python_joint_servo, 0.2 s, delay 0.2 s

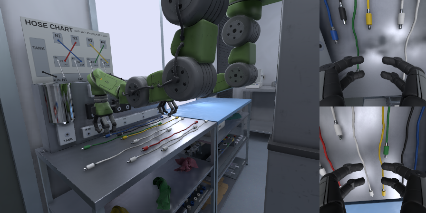R joints 9 -2 61 51 123 143 120, 527 -273 917, -1 0 -100, 100 -10 -1, 36, tips 18 -26 131, 18 26 131, -18 26 130, -18 -26 130. L joints -4 6 60 39 51 -135 49, 568 163 917, -1 -1 -100, -100 9 1, 36, tips 18 26 131, 18 -26 131, -18 -26 131, -18 26 130. Torso joints 737. Base. Camera -96 548 1163, 63 -75 -18, -77 -63 -5
right.servo_j([0.165, -0.043, 1.069, 0.893, 2.152, 2.499, 2.090])
right.gripper.move(0.036)
right.move_thumb(0.018, -0.026, 0.131)
right.move_index(0.018, 0.026, 0.131)
right.move_middle(-0.018, 0.026, 0.130)
right.move_ring(-0.018, -0.026, 0.130)
left.servo_j([-0.067, 0.108, 1.055, 0.679, 0.882, -2.351, 0.855])
left.gripper.move(0.036)
left.move_thumb(0.018, 0.026, 0.131)
left.move_index(0.018, -0.026, 0.131)
left.move_middle(-0.018, -0.026, 0.131)
left.move_ring(-0.018, 0.026, 0.130)
torso.move(0.737)
base.move(0.000, 0.000, 0.000)

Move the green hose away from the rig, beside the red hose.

right.servo_j([0.077, 0.133, 0.849, 0.878, 2.237, 2.365, 2.298])
left.servo_j([-0.010, 0.364, 0.776, 0.604, 0.732, -2.159, 0.645])
